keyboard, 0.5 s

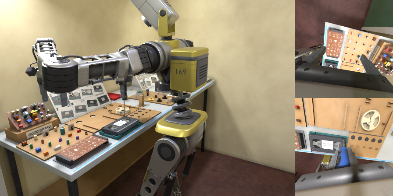R -136 340 1157, -1 100 1, 20 0 98, 25. L -370 261 826, 0 100 0, -84 0 54, 110. Base. Camera 1304, -1 30 95, 100 2 0

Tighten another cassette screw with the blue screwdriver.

R> f1 e64 x10
